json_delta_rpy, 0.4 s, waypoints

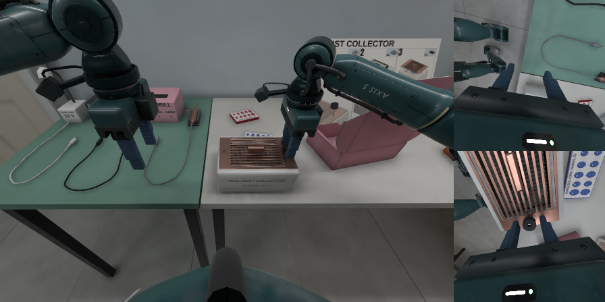R 466 -156 95, 0 0 -100, 100 -1 0, 41. L 378 161 161, 0 0 -100, 100 1 0, 60. Base. Head 0 42. Camera 113 0 399, 74 0 -67, 0 -100 0

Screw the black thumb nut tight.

{"right": {"position": {"x": 0.3, "y": -0.2, "z": -0.1}, "rotation": {"roll": 0.0, "pitch": 0.0, "yaw": 0.1}, "grip": 0.30}, "left": {"rotation": {"roll": 0.0, "pitch": 0.1, "yaw": 0.0}}, "base": {"forward": 0.0, "left": 0.1, "turn_left": 0.0}, "head": {"pan": 0.1, "tilt": 0.0}}
